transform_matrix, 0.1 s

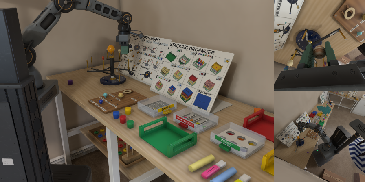R 360 -456 974, 0 0 -100, -100 5 0, 30. Base. Camera -1048 -607 1285, 93 6 -37, 5 -100 -2
matrix: -0.045 -0.999 -0.001 0.360 -0.999 0.045 0.005 -0.456 -0.005 0.001 -1.000 0.974; gripper: 0.030
base: 0.000 0.000 0.000

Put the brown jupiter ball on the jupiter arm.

matrix: -0.045 -0.999 0.004 0.397 -0.999 0.045 0.000 -0.465 0.000 -0.004 -1.000 0.973; gripper: 0.027
